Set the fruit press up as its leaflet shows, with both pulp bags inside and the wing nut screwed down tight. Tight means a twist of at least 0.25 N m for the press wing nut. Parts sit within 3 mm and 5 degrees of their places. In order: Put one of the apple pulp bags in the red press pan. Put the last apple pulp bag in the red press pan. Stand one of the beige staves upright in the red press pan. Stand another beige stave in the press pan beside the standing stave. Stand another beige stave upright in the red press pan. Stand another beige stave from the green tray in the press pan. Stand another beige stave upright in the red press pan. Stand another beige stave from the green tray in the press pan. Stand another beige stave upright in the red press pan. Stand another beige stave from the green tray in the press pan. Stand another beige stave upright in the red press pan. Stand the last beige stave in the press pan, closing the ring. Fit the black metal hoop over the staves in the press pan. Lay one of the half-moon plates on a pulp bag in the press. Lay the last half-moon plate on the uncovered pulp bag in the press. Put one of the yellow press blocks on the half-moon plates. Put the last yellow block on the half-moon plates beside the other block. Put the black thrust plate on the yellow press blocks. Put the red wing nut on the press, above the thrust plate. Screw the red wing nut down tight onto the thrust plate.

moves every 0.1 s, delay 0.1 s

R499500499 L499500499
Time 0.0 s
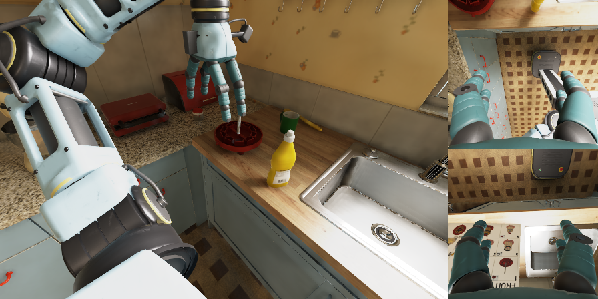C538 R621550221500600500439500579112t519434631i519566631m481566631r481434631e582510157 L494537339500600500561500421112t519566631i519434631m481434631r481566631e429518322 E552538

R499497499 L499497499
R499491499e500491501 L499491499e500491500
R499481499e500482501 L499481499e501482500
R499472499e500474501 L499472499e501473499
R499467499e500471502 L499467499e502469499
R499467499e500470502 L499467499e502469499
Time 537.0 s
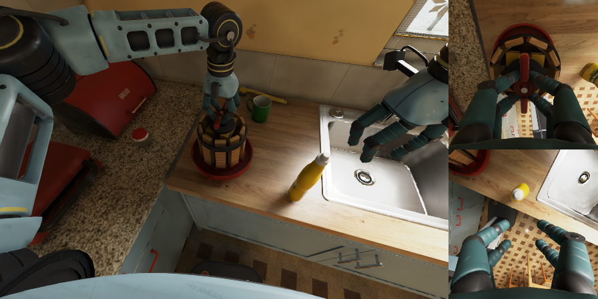C553 R567562300500600500599500516042t519471631i519529631m481529631r481471631e622535253 L497588349499600500594501465006t519512629i519491631m481491632r481513631e432529309 E507553

L500499499500522499500
L500499498500523500500
L500499498500523500500
L500499498500523500500
L500499498500523500500
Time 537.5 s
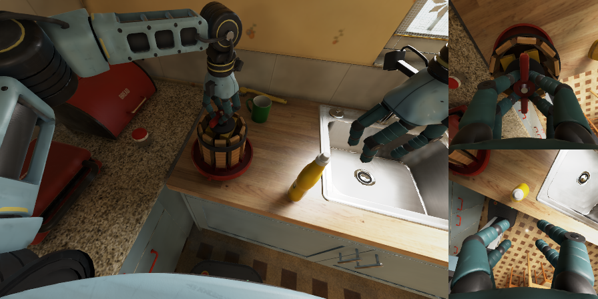C553 R567562300500600500599500516042t519471631i519529631m481529631r481471631e622534253 L497588349499600500579500438006t519512629i519491632m481491632r481513631e432531309 E507553

L500499498500523500500
L500499498500523500500
L500499498500519499500
L500499498500515499500
L499499499500497500500
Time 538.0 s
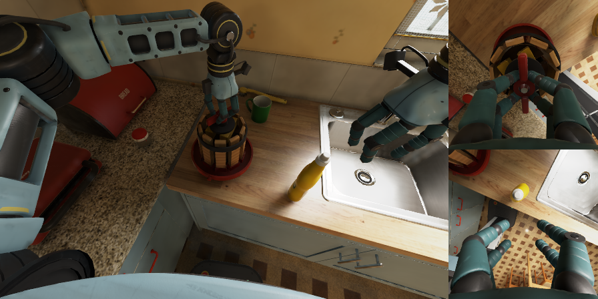C553 R567562299500600500599500516042t519471631i519529631m481529631r481471631e622534253 L497588349499600500558500418006t519511629i519490632m481492631r481513631e432532309 E507553

hold
Lt499482490m500534475
hold
hold
Lt500487494i500526485m500524486r500473486
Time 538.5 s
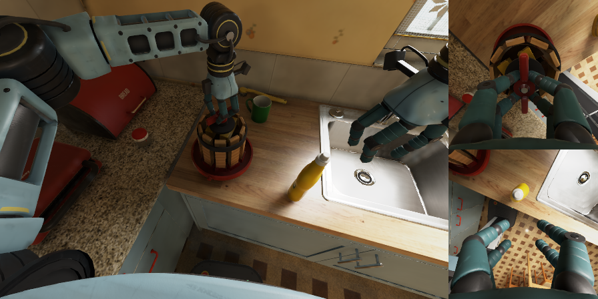C553 R567562300500600500599500516042t519471631i519529631m481529631r481471631e621535253 L497588349499600500560500420007t519513629i519490632m481491632r481514632e432532309 E507553

L500498498t500497499i500506498m500506498r500493498
Lt500501500i500498500m500498500r500502500
L499497498t500503500i500496500m500497500r500504500
L499490499t500507500i500492499m500492499r500507499
L497480497t499519501i500480499m500479499r500516499
L484472488t499521501i500479498m500477498r500514499
L468470476t500511501i500488499m500485499r500509500
L449477461t500500501i500497499m500496499r500503500
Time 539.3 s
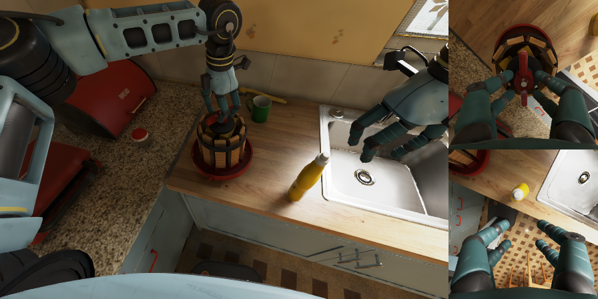C553 R567562300500600500599500516042t519471631i519529631m481529631r481471631e621535253 L496584348499600500560500420040t519529631i519473631m481474631r481527631e430530309 E507553

L434485450i500502500m500502500
L425492443t500497500e422501461
L422495441
L424496442
L430497445
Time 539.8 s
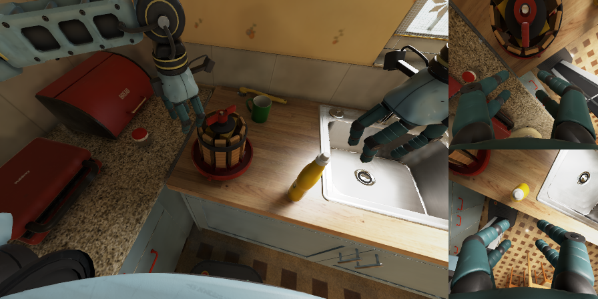C553 R567562300499600500599501516042t519471631i519529631m481529631r481471631e622535253 L473577330500600502560501420043t519529631i519471631m481470631r481530631e403528297 E507553

L444498455
L459499467
L476500480
hold
hold
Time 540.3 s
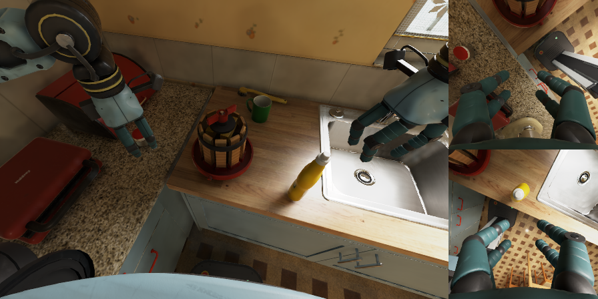C553 R567562300500600500599500516042t519471631i519529631m481529631r481471631e622535254 L452576314500600501560501420043t519529631i519471631m481470631r481530631e385535279 E507553

L499500498499500500500
hold
hold
hold
L500499499
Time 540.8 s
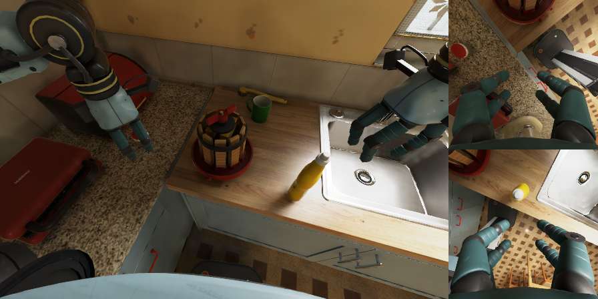C553 R567562300500600500599500516042t519471631i519529631m481529631r481471631e622534254 L450576313500600500560500420043t519529631i519471631m481470631r481530631e384536278 E507553

hold
hold
hold
hold
hold
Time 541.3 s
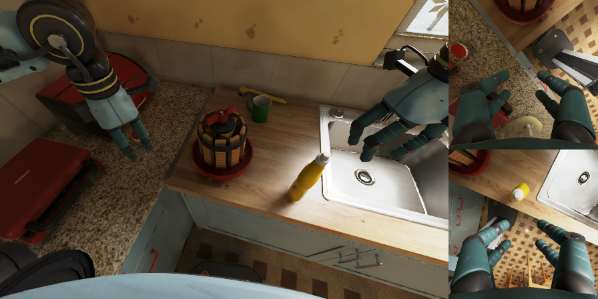C553 R567562300500600500599500516042t519471631i519529631m481529631r481471631e622534254 L450576313500600500560500420043t519529631i519471631m481470631r481530631e384535278 E507553

hold
hold
hold
hold
hold
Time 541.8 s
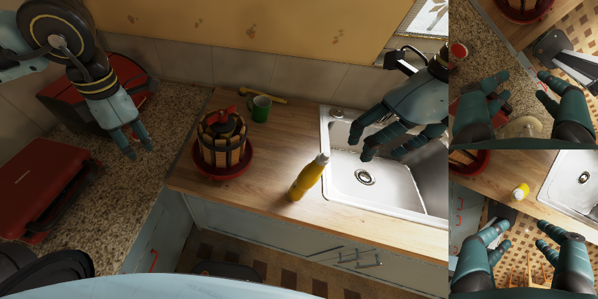C553 R567562300500600500599500516042t519471631i519529631m481529631r481471631e622534254 L451576313500600500560500420043t519529631i519471631m481470631r481530631e384535278 E507553

done
